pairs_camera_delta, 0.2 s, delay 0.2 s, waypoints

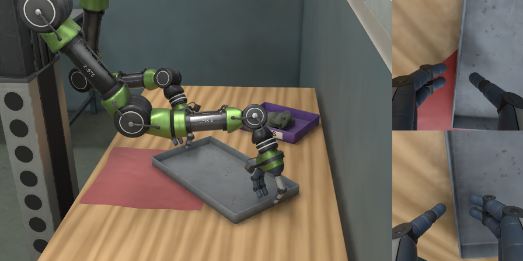R 213 191 1533, 2 91 42, -59 -33 73, 34, tips 0 -26 145, 12 25 146, -12 25 146. L -48 44 1856, 3 90 43, 59 33 -73, 34, tips 0 26 146, 12 -25 147, -12 -25 147. Base. Camera 877, -3 -90 -43

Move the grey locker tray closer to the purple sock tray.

R: position x=+1 y=+19 z=+9 rotation rx=+0.3 ry=+0.0 rz=-0.5 grip=+1 thumb thumb_x=+0 thumb_y=-1 thumb_z=+0 index index_x=+0 index_y=+0 index_z=+0 middle middle_x=+0 middle_y=+0 middle_z=+0 | L: position x=+1 y=+20 z=+9 rotation rx=-0.1 ry=-0.3 rz=-0.5 grip=-1 thumb thumb_x=+0 thumb_y=+0 thumb_z=+0 index index_x=+0 index_y=+0 index_z=+0 middle middle_x=+0 middle_y=+0 middle_z=+0 | base forward=+0 left=+0 turn_left=+0.0
